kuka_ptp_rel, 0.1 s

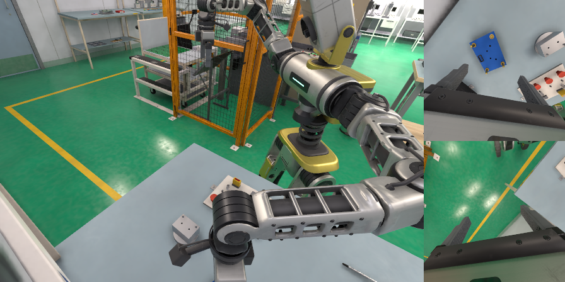R joints -19 126 35 105 -55 92 -148, 376 -318 359, 0 0 -100, 0 100 0, 110. L joints 101 64 -108 75 -83 84 0, 480 452 164, -1 0 -100, -17 -99 1, 110. Torso joints 476. Base. Camera 565 616 647, -20 -76 -61, -98 21 6

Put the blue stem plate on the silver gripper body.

L: PTP_REL {A1 -3.46, A2 -0.91, A3 -0.38, A4 -2.56, A5 0.48, A6 -3.57, A7 7.41}
